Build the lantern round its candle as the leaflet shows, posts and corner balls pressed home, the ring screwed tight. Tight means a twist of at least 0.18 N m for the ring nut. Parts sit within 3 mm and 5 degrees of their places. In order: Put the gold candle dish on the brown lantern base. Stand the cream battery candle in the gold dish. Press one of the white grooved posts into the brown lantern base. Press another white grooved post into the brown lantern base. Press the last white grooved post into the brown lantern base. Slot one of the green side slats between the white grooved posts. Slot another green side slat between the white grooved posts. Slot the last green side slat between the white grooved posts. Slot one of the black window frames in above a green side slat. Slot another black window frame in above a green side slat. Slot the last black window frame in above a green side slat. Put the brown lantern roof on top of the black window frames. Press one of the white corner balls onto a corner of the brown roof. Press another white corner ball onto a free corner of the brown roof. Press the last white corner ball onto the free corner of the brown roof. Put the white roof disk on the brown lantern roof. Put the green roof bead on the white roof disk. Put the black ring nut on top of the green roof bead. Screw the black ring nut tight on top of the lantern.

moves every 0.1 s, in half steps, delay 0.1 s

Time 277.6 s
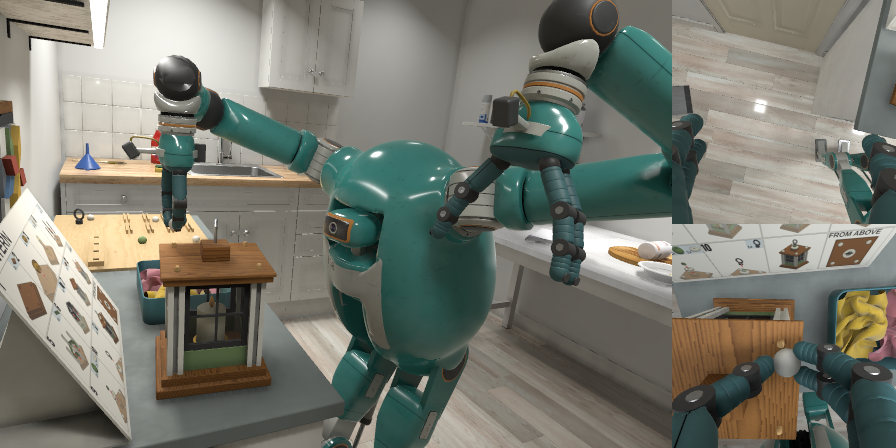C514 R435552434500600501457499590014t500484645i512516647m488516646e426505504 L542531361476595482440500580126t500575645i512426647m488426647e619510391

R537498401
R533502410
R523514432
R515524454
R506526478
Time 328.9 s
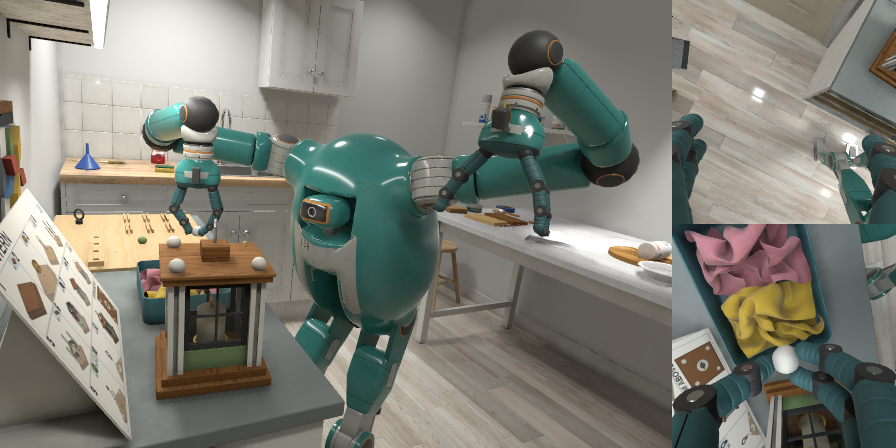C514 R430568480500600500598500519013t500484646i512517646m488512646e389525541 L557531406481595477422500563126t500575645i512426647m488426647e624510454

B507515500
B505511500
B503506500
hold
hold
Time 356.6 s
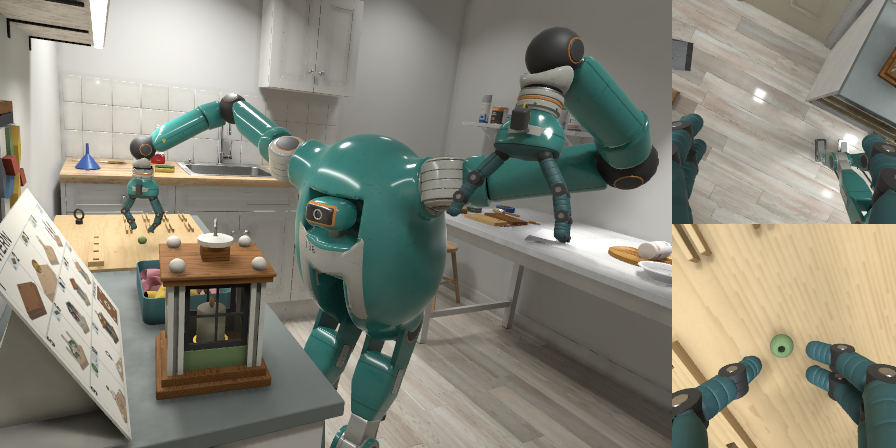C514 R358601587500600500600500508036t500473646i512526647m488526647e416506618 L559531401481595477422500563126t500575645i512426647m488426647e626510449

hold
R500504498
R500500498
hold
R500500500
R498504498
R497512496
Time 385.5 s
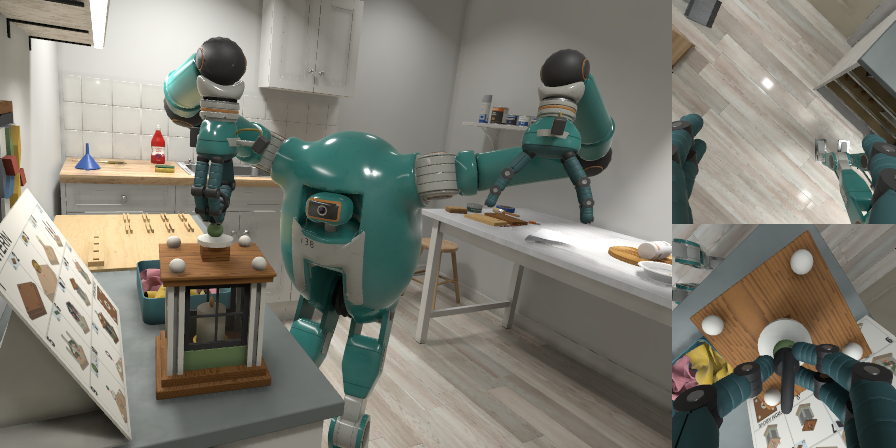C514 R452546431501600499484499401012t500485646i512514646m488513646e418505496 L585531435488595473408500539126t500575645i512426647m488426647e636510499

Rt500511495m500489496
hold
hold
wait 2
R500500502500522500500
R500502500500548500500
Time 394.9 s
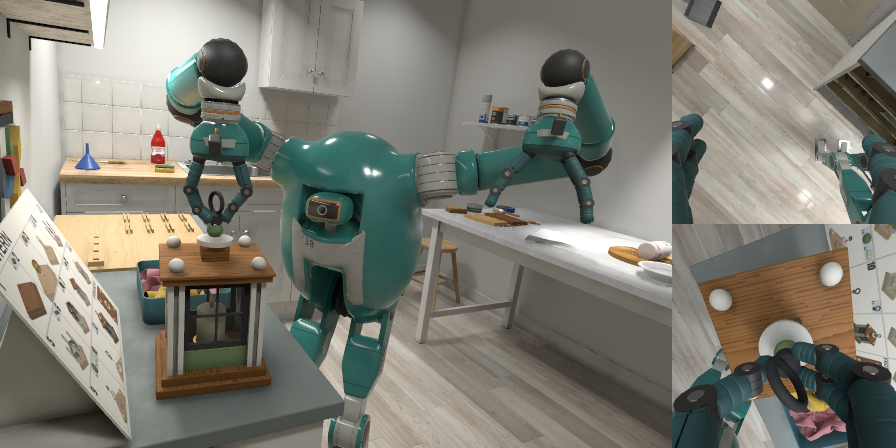C514 R453546430500600499400500510012t500485645i512514646m488515646e420503497 L585531435488595473408500539126t500575645i512426647m488426647e636510499

R500500498500606498500e505484503
R500500498500606498500
R498500498500606498500
R498500498502604498500
R498500498502606500500
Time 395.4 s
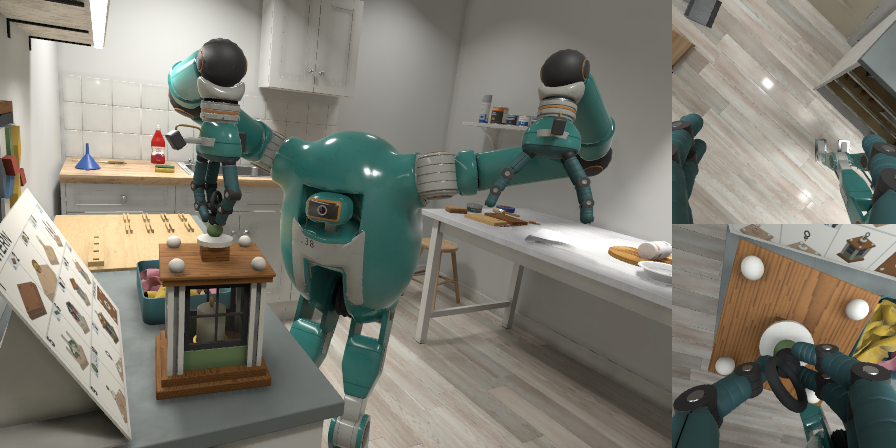C514 R452546430501600499445501584012t500485645i512514646m488515646e421500498 L585531435488595473408500539126t500575645i512426647m488426647e636510499

R498500500502606500500
R498500500500604498500
R498500500500604498500
R498500500500606500500e506482507
R498500502502606500500
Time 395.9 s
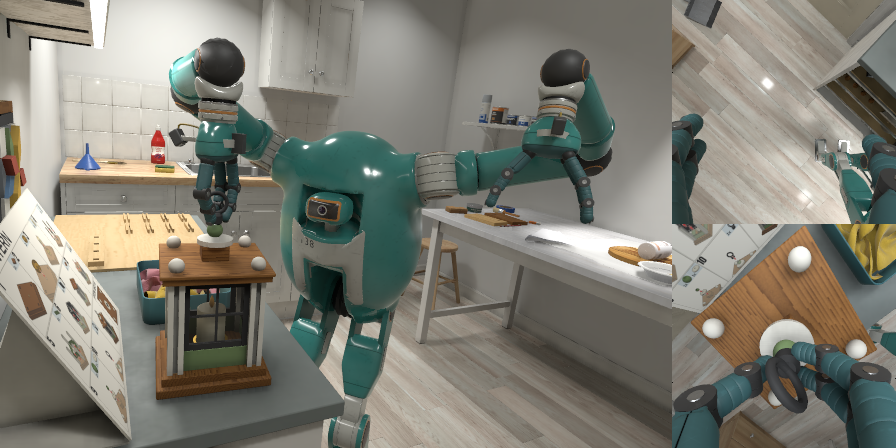C514 R452546430501600499540501592012t500485645i512514646m488515646e422496499 L585531435488595473408500539126t500575645i512426647m488426647e636510499

R498500502502606500500
R498500502500604498500
R500500502500606498500i500491497
R500500502500606500500
R500500502502606500500
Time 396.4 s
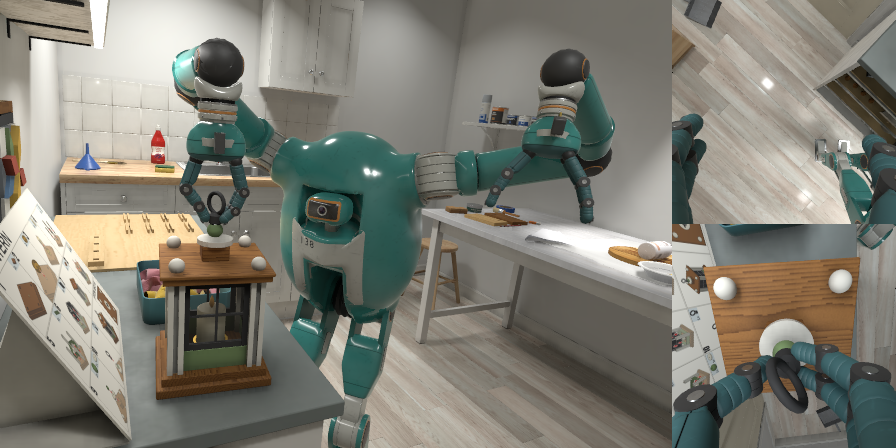C514 R451547430501600499599500516012t500485645i512514646m488515646e423493500 L585531435488595473408500539126t500575645i512426647m488426647e636510499

R500500502502606498500
R500500502500606498500e508480509
R500500502500598500500
R502500502500562500500
hold
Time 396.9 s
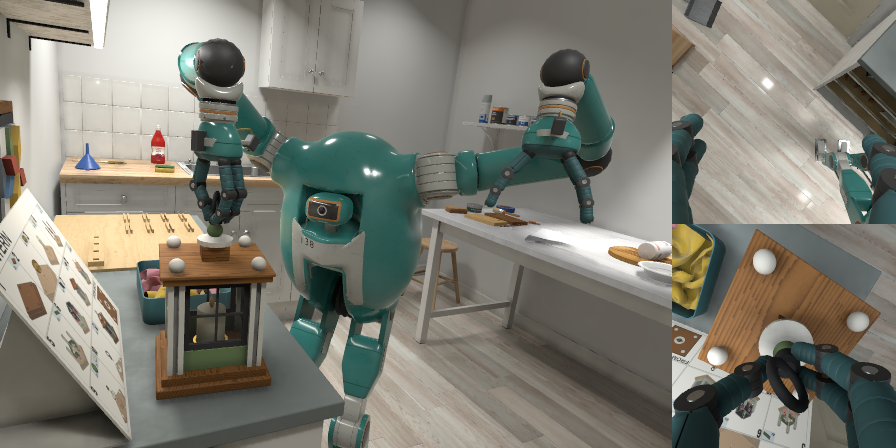C514 R452547431500600499577499436012t500485645i512514646m488515646e425489502 L585531435488595473408500539126t500575645i512426647m488426647e636510499

R500500500
hold
Rt500508497i500493497m500495498
Rt500503499i500498499m500498499
R500500500500496500500t500499500i500501500m500501500
R500500500500488500500t500498500i500502500m500502500
R498500500500476500500t500497500i500503500m500503500
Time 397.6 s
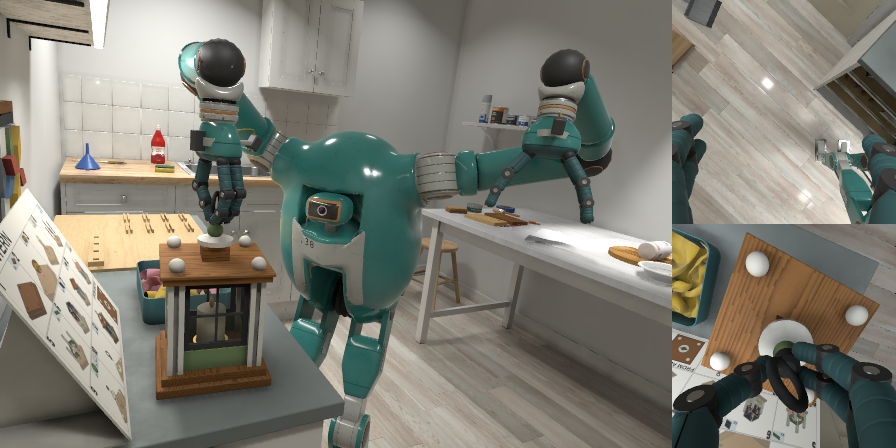C514 R452547431501600499578499437015t500484646i512515646m488516646e425489502 L585531435488595473408500539126t500575645i512426647m488426647e636510499

R498500500500444500500t500496500i500504500m500504500
R500500498500414502500t500494500i500507500m500507500
R499500496500400502500i500505500
R500500498500396502500m500503500
R500500498498396500500
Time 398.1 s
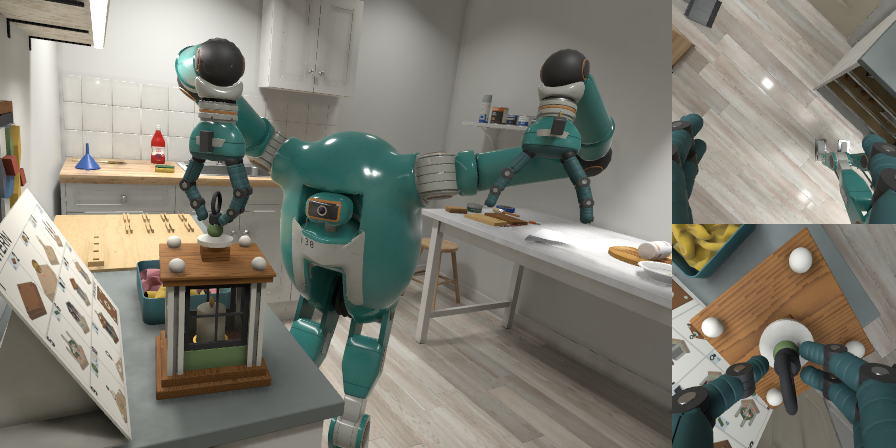C514 R451547431501600499600499500028t500477646i512522646m488523646e423493500 L585531435488595473408500539126t500575645i512426647m488426647e636510499

R500498498498396500500t500499500
R500500498500396500500
R502500498500396502500
R504502497498396502500e499508496
R504500499498396500500
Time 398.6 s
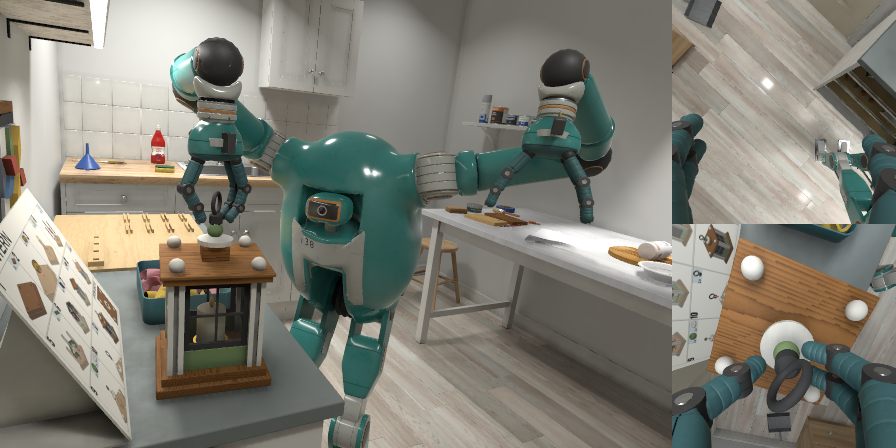C514 R451546430501600499556500583029t500476646i512522646m488523646e422496499 L585531435488595473408500539126t500575645i512426647m488426647e636510499

R502500500500396500500
R500500500500396502500
R502500500498396502500
R502500502498396500500
R502502502500396500500
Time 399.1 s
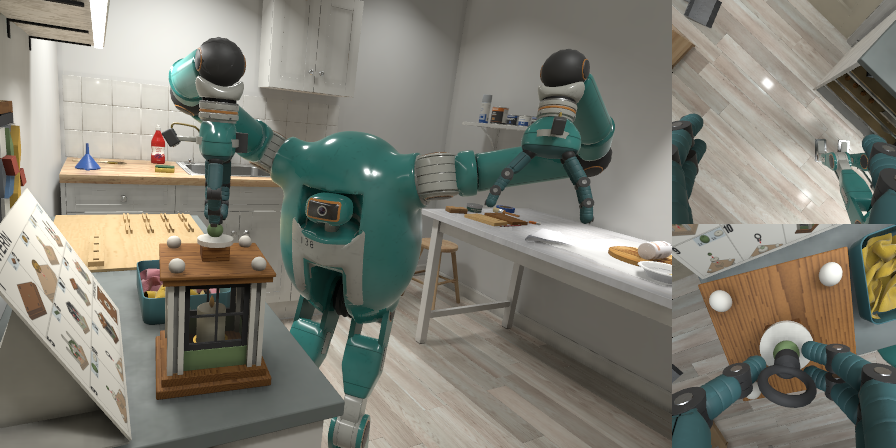C514 R452546430500600499462501593029t500476646i512522646m488523646e420500498 L585531435488595473408500539126t500575645i512426647m488426647e636510499

R502500502500398502500
R502500500498396502500
R502500502500396500500e498504500
R500500502500398500500
R500498502498396500500
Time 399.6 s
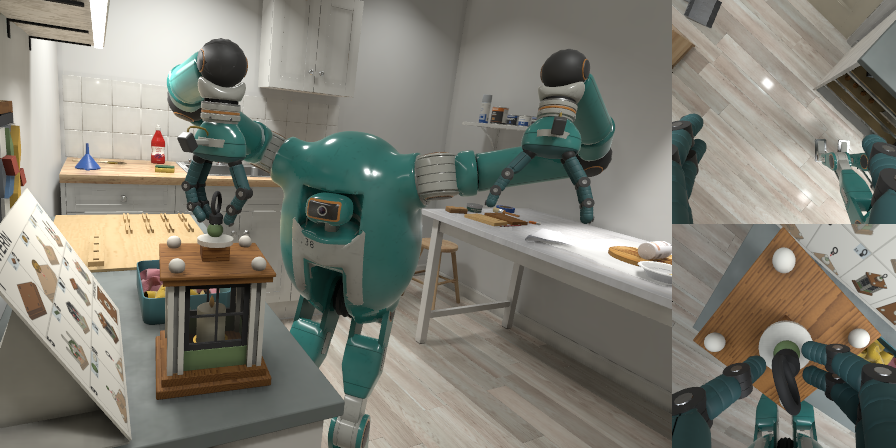C514 R453546430501600499402501521029t500476646i512522646m488523646e420502497 L585531435488595473408500539126t500575645i512426647m488426647e636510499

R498502502498396500500
R498500502500396502500
R498500502500396502500
R500500500500396500500
R498500500498396500500
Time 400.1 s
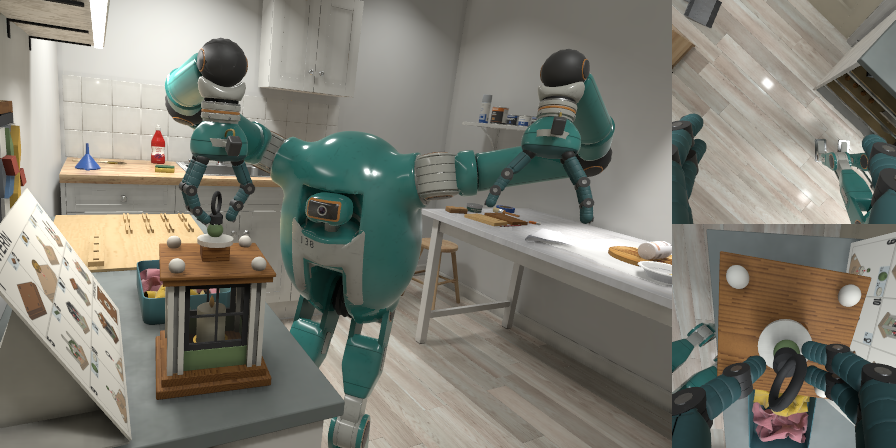C514 R453546431501600499428500430029t500476646i512522646m488523646e419505496 L585531435488595473408500539126t500575645i512426647m488426647e636510499

R498500502498396500500
R496500503500396502500
R498500500500404502500
R500502500500440500500
R500500500500478500500
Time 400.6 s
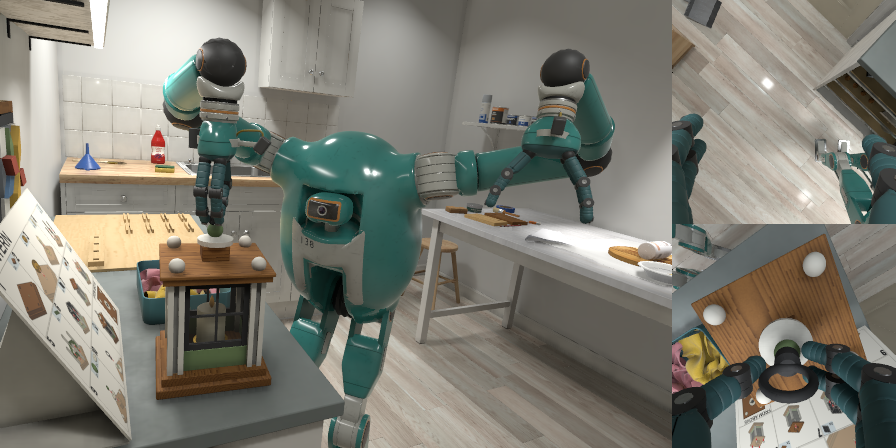C514 R452546431501600499514499401029t500476646i512522646m488523646e418507496 L585531435488595473408500539126t500575645i512426647m488426647e636510499

hold
R500500500
Rt500505500i500496500m500496500
Ri500495500m500495500
Rt500505500
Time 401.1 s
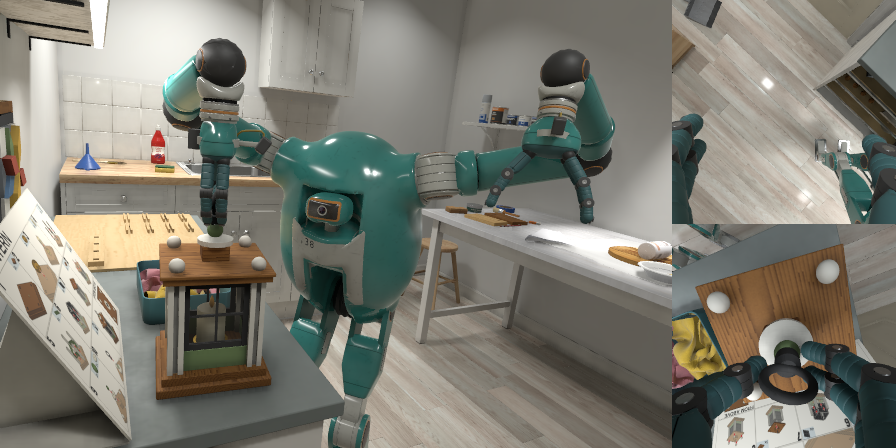C514 R452546431501600499516499401024t500480646i512520646m488520646e418507496 L585531435488595473408500539126t500575645i512426647m488426647e636510499

Rt500505500i500495500m500495500
Rt500505500i500495500m500495500
Rt500505500i500495500m500495500
Rt500501500i500501500m500495500
Rt500505498i500496499m500497499
R500502500t500511495i500491497m500493497
hold
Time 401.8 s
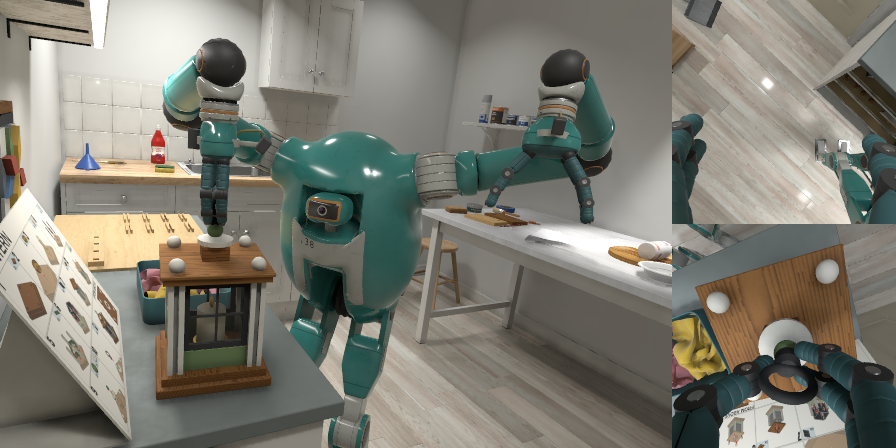C514 R452546431501600499516499401014t500484646i512516647m488515647e418507496 L585531435488595473408500539126t500575645i512426647m488426647e636510499

R500500500500508500500i500492497
R500500500500544500500t500511496i500491497m500493497e501490504
R502500500500584500500
R502500500500602500500
R502500498502604498500
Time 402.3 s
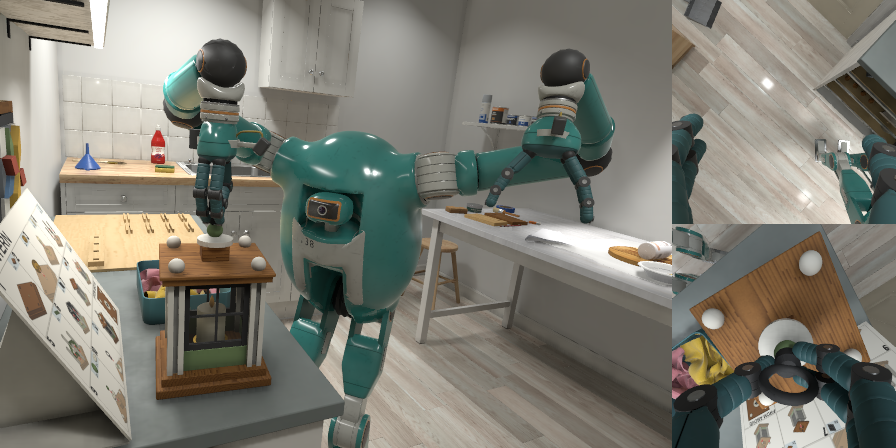C514 R452547431500600499474499404012t500486645i512515647m488515646e418505496 L585531435488595473408500539126t500575645i512426647m488426647e636510499

R502500498502606498500
R502500498500608500500
R502500498500606500500
R500500498502606498500
R500500498502606498500m500493498
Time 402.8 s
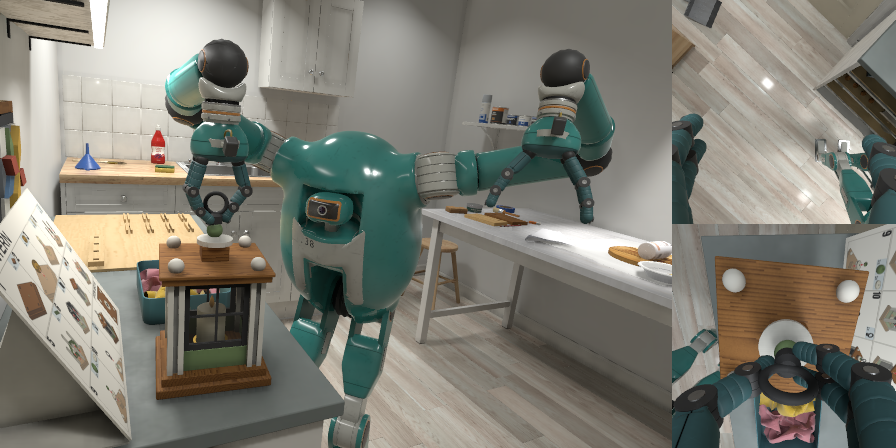C514 R453547431500600499405500469012t500486645i512515647m488514646e419504496 L585531435488595473408500539126t500575645i512426647m488426647e636510499

R500500498500606500500e505486503
R500500498500606500500
R498500498500606498500
R498500498502606498500
R498500498502606498500
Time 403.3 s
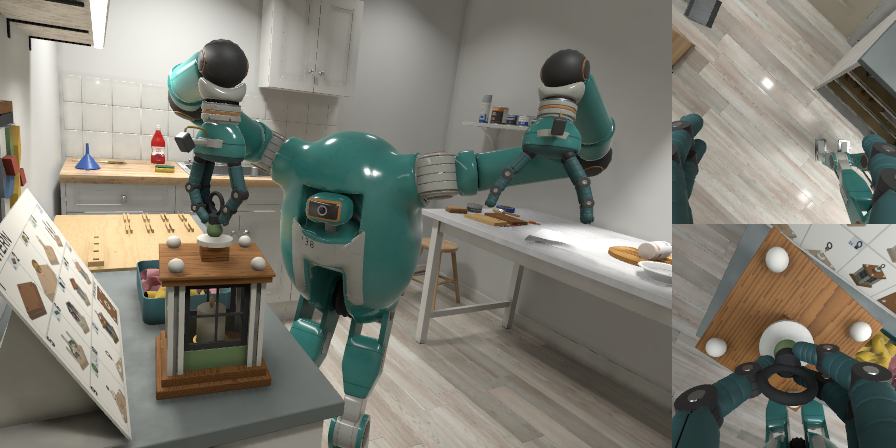C514 R453547430500600499423501564012t500485645i512515647m488514646e420501497 L585531435488595473408500539126t500575645i512426647m488426647e636510499

R498500498500606498500
R496500501500606500500e502484508
R496500501500606500500
R496500501500606498500t500512495i500490496m500492497
R496502501500606498500t500514494i500489496m500491497
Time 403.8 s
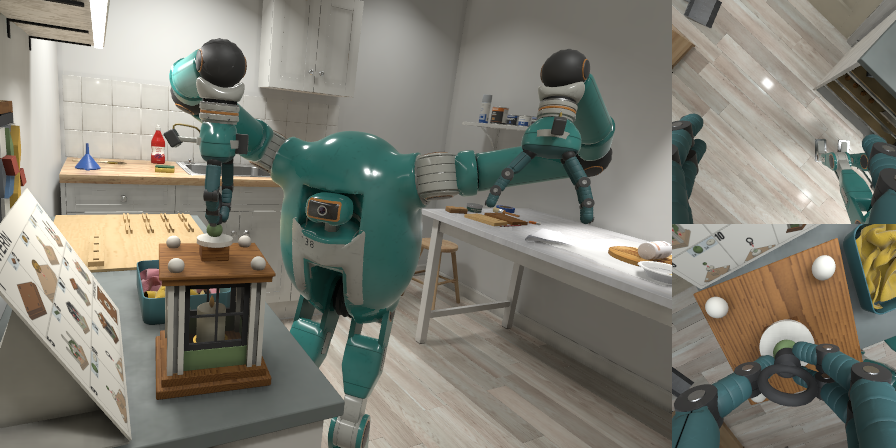C514 R452547430500600499512501599012t500485645i512515647m488514646e421497498 L585531435488595473408500539126t500575645i512426647m488426647e636510499

R496502503502604498500t500512495i500490496m500492497
R498500502502606498500t500514494i500489496m500491497
R498500502500606500500t500515493m500490496e506482507
R499500504500606500500
R501500504500604498500t500515494i500488496
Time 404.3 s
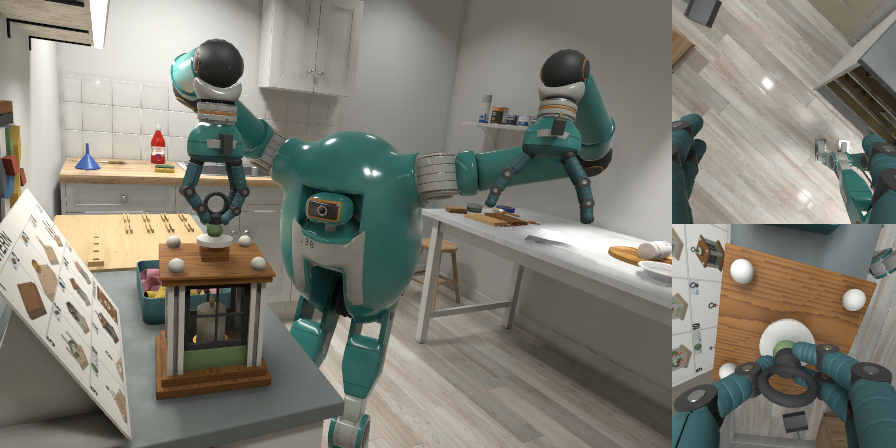C514 R451547430500600499590500544012t500486645i512515646m488514646e422494500 L585531434488595473408500539126t500575645i512426647m488426647e636510499

R501500504502604498500
R501500504502606500500
R502500502500606500500t500513495i500489496m500491497
R502500502500598500500t500514494i500488495m500489496
R500500502500562500500t500512495i500490496m500491497
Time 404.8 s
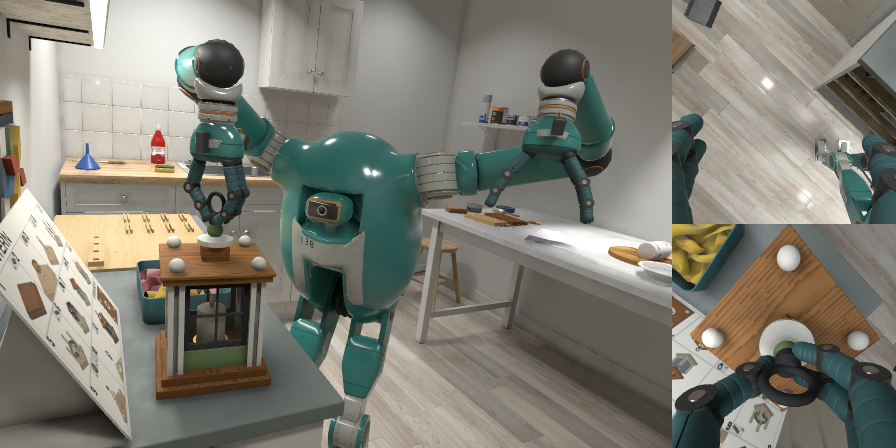C514 R451547431501600499586499449012t500486645i512515647m488514646e424490501 L585531435488595473408500539126t500575645i512426647m488426647e636510499

R500500500500522500500t500510496i500491497m500493498
hold
hold
Rt500505498i500495498m500496498
R500500500500496500500t500499500i500499500m500499500
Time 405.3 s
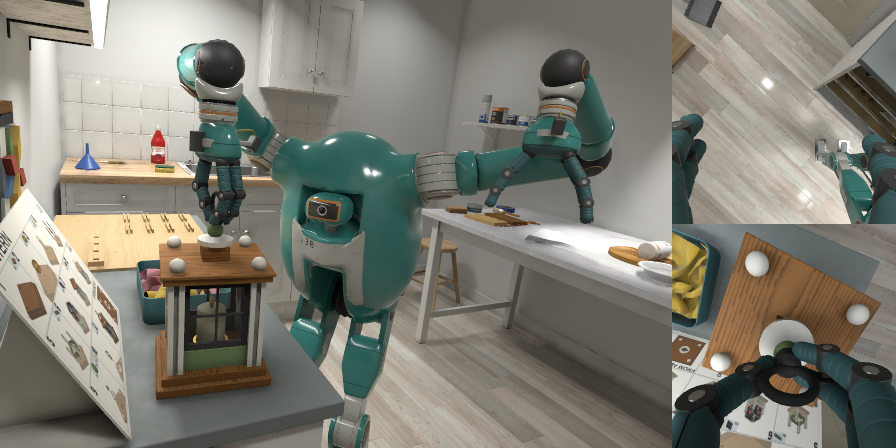C514 R452547431501600499576499435012t500486645i512515647m488515646e424490501 L585531435488595473408500539126t500575645i512426647m488426647e636510499

R500500500500488500500t500499500i500501500m500501500
R500500500500476500500t500498500i500503500m500503500
R500500500500444500500t500497500i500504500m500504500e498504498
R500500498500412502500t500493500i500507500m500507500
R500498498498398502500t500493500i500505500m500506500
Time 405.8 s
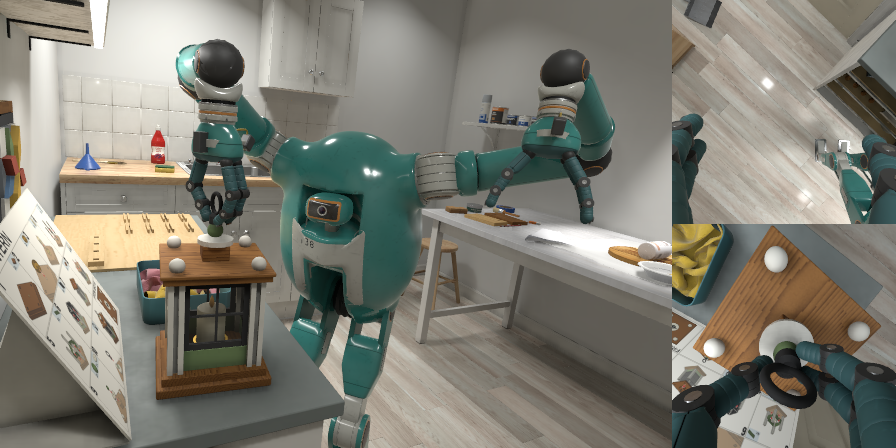C514 R451547431501600499596499471021t500481646i512520647m488519647e424491501 L585531435488595473408500539126t500575645i512426647m488426647e636510499

R500498498498396500500t500495500i500503500m500504500
R500500498500396500500m500501500
R500500498500396502500
R502500498498396502500
R502500498498396500500
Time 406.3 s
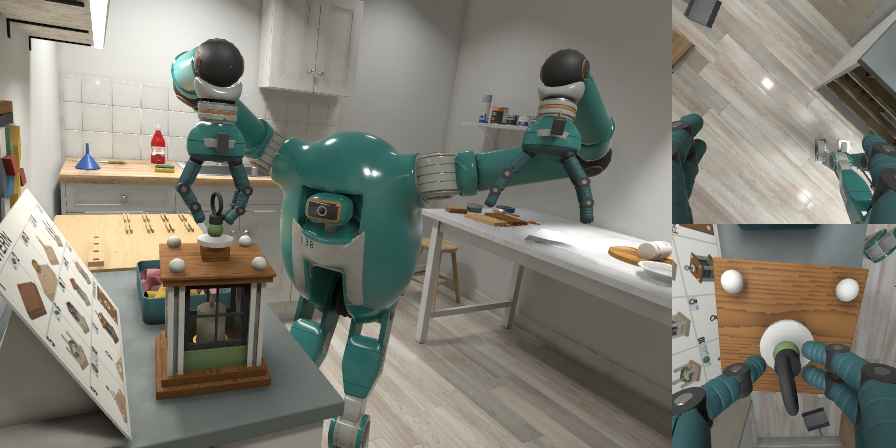C514 R451546430501600499577500563029t500476646i512523647m488523647e422495499 L585531435488595473408500539126t500575645i512426647m488426647e636510499

R500500498500396500500
R502500498500396502500e502508498
R502502500498396502500
R504500499498396500500
R502502500500396502500
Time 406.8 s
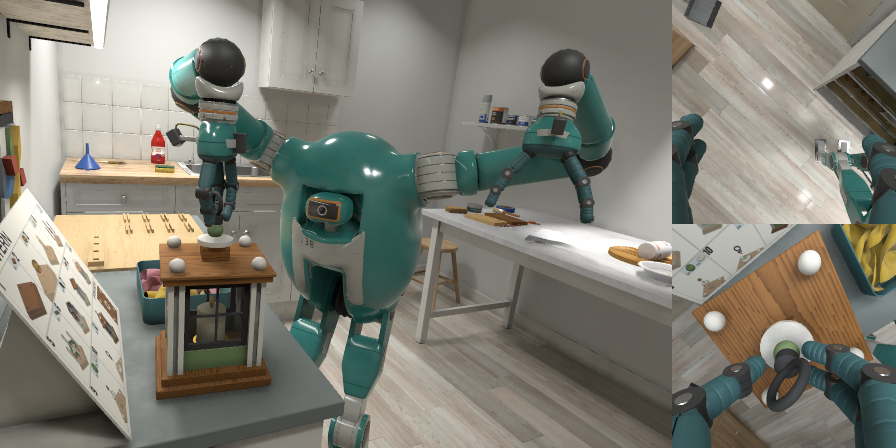C514 R452547430501600499490501600029t500476646i512523647m488523647e421498498 L585531435488595473408500539126t500575645i512426647m488426647e636510499

R502500500500396502500
R502500502500396500500
R502500502498396500500
R500500502498398500500
R500500502500398502500
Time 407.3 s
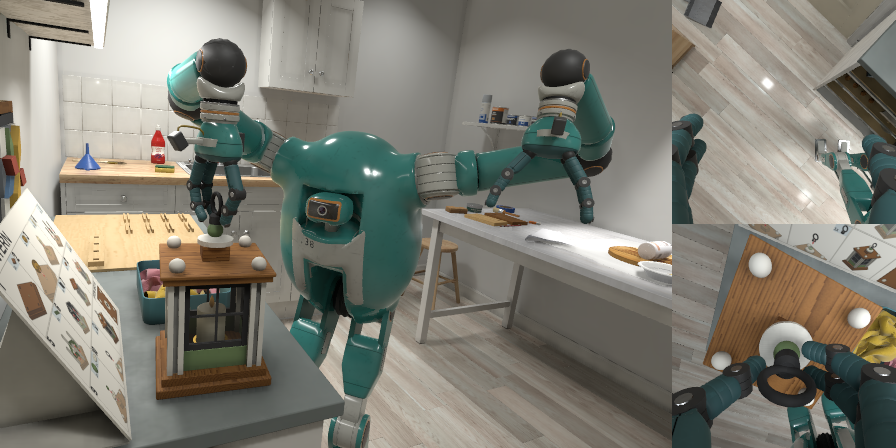C514 R453547430501600499412501548029t500476646i512523647m488523647e420502497 L585531435488595473408500539126t500575645i512426647m488426647e636510499

R500500502498396502500
R502500502500396500500
R500500502500396500500e498504500
R500500502498396500500
R498500502498398500500
